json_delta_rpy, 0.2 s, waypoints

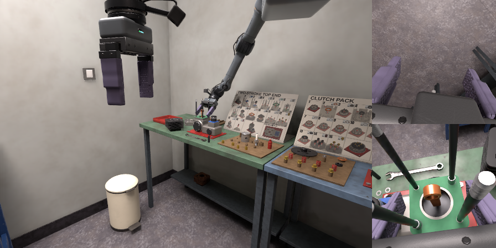R 403 -496 126, 38 67 -64, 88 -48 1, 89. L 325 458 361, 0 0 -100, 0 -100 0, 94. Base. Camera 116 790 403, 29 -92 -25, -95 -30 -1

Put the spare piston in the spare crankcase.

{"right": {"position": {"x": -8.0, "y": -15.1, "z": 17.4}, "rotation": {"roll": -0.1, "pitch": -0.1, "yaw": 0.0}}, "left": {"position": {"x": 0.0, "y": -0.5, "z": -0.2}}, "base": {"forward": 0.2, "left": -0.1, "turn_left": 0.0}}
